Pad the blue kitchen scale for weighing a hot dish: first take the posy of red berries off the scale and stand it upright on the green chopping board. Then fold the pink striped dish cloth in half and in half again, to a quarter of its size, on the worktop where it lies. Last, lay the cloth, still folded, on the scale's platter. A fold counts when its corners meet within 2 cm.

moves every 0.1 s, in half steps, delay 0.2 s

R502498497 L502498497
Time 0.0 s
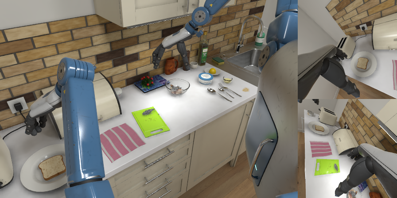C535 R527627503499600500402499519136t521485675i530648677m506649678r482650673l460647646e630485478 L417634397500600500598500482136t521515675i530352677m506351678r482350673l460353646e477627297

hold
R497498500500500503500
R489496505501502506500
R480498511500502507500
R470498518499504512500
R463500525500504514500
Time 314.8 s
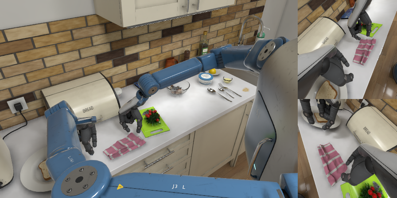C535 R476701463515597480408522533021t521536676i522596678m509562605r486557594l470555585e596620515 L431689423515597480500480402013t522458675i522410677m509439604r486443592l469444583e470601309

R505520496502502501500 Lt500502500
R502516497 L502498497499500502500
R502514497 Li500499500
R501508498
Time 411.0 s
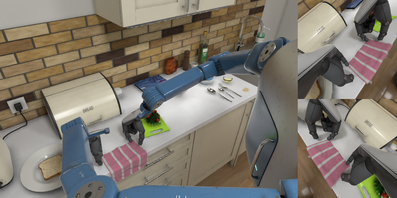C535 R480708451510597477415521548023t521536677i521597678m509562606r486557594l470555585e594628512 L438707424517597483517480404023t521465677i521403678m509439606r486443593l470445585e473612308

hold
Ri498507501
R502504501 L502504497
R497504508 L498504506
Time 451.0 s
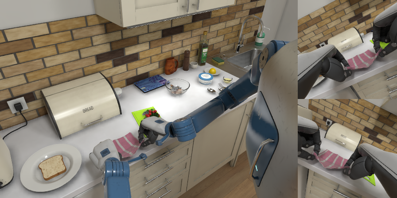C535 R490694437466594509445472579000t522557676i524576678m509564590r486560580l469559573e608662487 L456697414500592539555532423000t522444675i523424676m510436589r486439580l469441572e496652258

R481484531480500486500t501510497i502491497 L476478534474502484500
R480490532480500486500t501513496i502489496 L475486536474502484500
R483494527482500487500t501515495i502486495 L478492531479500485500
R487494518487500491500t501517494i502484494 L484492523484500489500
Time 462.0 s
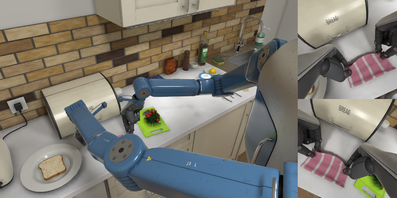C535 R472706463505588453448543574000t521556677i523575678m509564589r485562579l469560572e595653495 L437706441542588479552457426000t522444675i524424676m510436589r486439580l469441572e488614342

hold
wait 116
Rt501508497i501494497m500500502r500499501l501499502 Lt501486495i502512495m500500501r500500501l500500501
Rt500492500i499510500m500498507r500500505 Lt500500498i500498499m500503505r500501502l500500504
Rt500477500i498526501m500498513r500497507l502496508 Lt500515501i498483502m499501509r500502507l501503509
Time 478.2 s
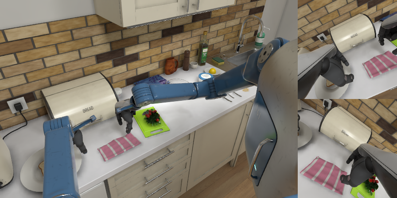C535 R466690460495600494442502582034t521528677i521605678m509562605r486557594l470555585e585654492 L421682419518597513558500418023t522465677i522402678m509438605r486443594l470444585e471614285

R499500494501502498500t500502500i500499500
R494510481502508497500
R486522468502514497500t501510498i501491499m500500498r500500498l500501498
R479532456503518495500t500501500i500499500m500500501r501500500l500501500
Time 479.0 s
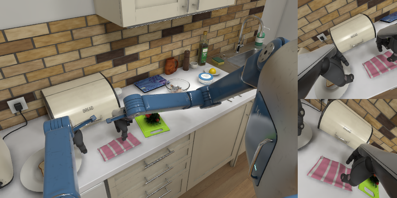C535 R461698451498600498454501589027t522534676i522602678m509561605r486557594l470556585e575661482 L421682419518597513558500418023t522465677i522402678m509438605r486443594l470444585e471615285

R496540485501506498500e483510479
R501530496502502501500
R502518497
R501512498
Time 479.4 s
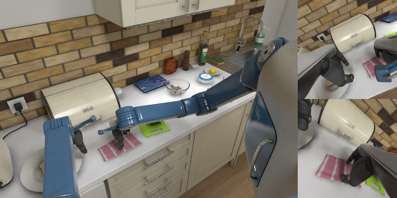C535 R458706446501600499461501592030t521531677i521603678m509561605r486557594l469555585e569665474 L421682419518597513558500418023t522465677i522402678m509438605r486443594l470444585e471615285

R501512498
hold
R502506497
Ri500499500 L501498498
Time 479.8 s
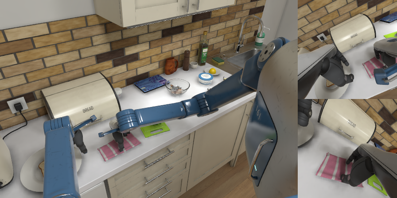C535 R458708446500600500461500592030t521531677i521602678m509561605r486557594l469555585e570666473 L421682419518597513558500418023t522465677i522402678m509438605r486443594l470444585e471615285

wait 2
Rt501500500
R503506495500500500500
Ri501499500
hold
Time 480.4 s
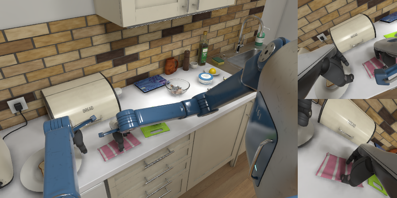C535 R458708447500600500461500592030t521530677i521602678m509561605r486557594l469555585e570666473 L421682419518597513558500418023t522465677i522402678m509438605r486443594l470444585e471615285

hold
R502506497501492498500t501500500
R502506497501482498500
R502504497500474500500
R504504498500468500500
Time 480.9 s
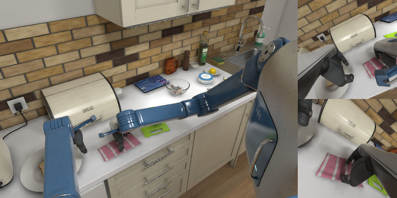C535 R458708446500600501460499592029t521531677i522602678m509561605r486557594l469555585e570666473 L421682419518597513558500418023t522465677i522402678m509438605r486443594l470444585e471615285

R506504499500464500500
R506504499500460500500i499500500e526472543
R504504498499460502500
R504504498499458502500
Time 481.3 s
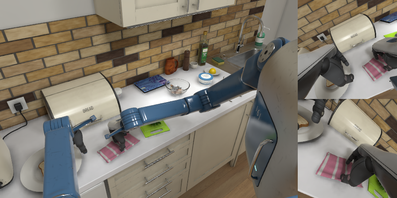C535 R458709446500600501442499581029t523531677i522602678m509561605r486557594l469555585e574662479 L421682419518597513558500418023t522465677i522402678m509438605r486443594l470444585e471615285

R504504498499458502500t498499500
R506502499499460502500
R506502499499464502500
R504502498499468502500
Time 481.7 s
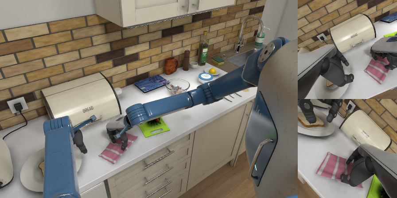C535 R458709446500600501422500562029t523531676i521602678m509561605r486557594l469555585e579656487 L421682419518597513558500418023t522465677i522402678m509438605r486443594l470444585e471614285

R504502498499472502500t499499500
R504502498499478502500e507478522
R503502500499488502500
hold
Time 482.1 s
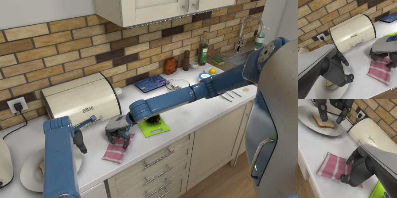C535 R458709446500600501410500543029t522531676i521602678m509561605r486557594l469555585e583651493 L421682419518597513558500418023t522465677i522402678m509438605r486443594l470444585e471615285

R504502498t499499500
hold
hold
R503502500500492500500t499499501
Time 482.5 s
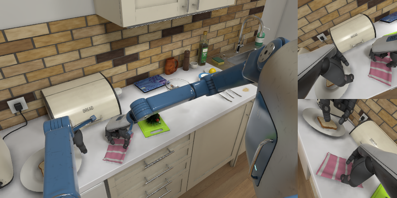C535 R458709446500600500408499538030t521531676i521602678m509561605r486557594l469555585e583649496 L421682419518597513558500418023t522465677i522402678m509438605r486443594l470444585e471615285

R503502500500482500500
R503502500501474498500
R504502498500468500500i500500499
R503502500500464500500
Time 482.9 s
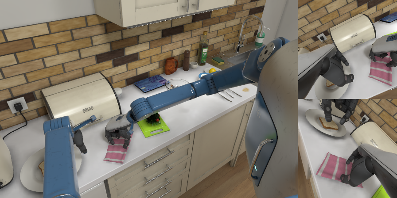C535 R458709446500600500406500533030t521531677i521602678m509561605r486557594l469555585e584648497 L421682419518597513558500418023t522465677i522402678m509438605r486443594l470444585e471615285

R504502501499460502500t500499500
R503504500499460502500i500500501
R506504499499460502500
R507504497499460502500t499505499i500499500m500500499r500500499l501500499
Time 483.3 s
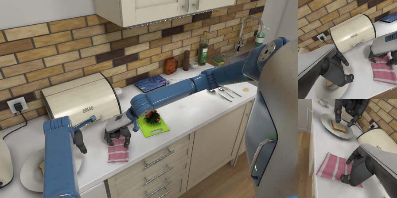C535 R458709446501600501400501510030t521530677i521602677m509562606r486557594l469555585e585642501 L421682419518597513558500418023t522465677i522402678m509438605r486443594l470444585e471615285

R507504493499460502500t500510498i501494499m500500496r500500496l501501497
R510502490499462502500m500500495r500500496l501501496
R512502486499464502500t500504500i500498500m500500495r500500496l501501496
R514502483497470500500m500500495r500500496l501501496
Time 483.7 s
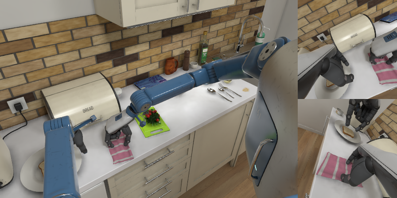C535 R459709446500600501402500482025t521535676i522600677m509562604r486557592l470555584e585636506 L421682419518597513558500418023t522465677i522402678m509438605r486443594l470444585e471615285

R518500478498478499500t500499501r500501496l500501497
R519502477498486499500
R518502474498492499500m500500501r499501501l500500501
R516502477498496499500m500500503l500499502
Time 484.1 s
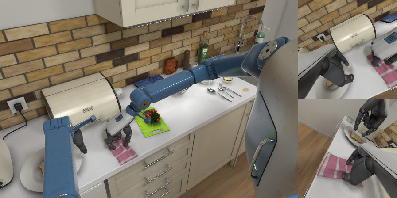C535 R461709443499600501408500462019t521540676i522598677m509562597r486557587l470557578e585632508 L421682419518597513558500418023t522465677i522402678m509438605r486443594l470444585e471615285

R514502480t501498500m500500503r500500503l501499503
R512502486i500501500m500500503
Rm500500503r500500502l501500502
R505502493t501499501r500500502
